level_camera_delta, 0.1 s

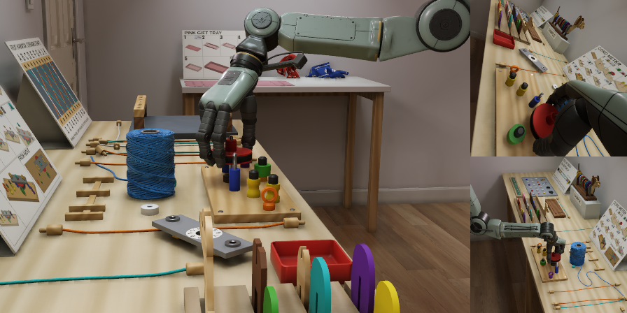R -6 247 1166, 0 100 0, -62 0 -78, 73, tips 20 10 149, 31 101 150, 9 102 150, -13 52 68. Camera 318, 0 21 98, 100 -1 0

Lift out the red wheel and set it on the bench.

R499487500500500500485t500522498i499488499m500489498r500500500
